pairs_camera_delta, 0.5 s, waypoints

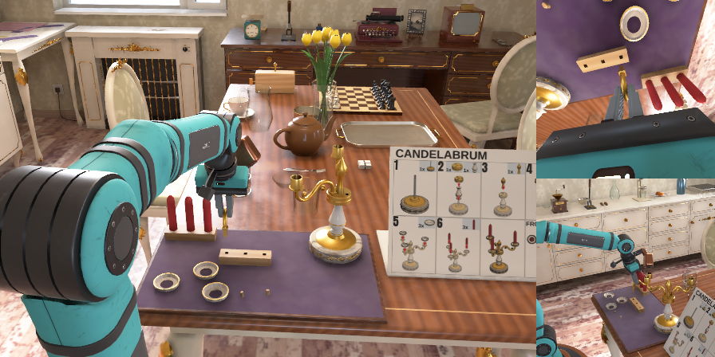R -99 75 1137, 1 75 66, -100 -3 5, 9. Camera 730, 0 -89 -46

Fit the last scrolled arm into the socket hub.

position x=+30 y=-136 z=-67 rotation rx=+0.2 ry=+24.7 rz=+12.6 grip=-9
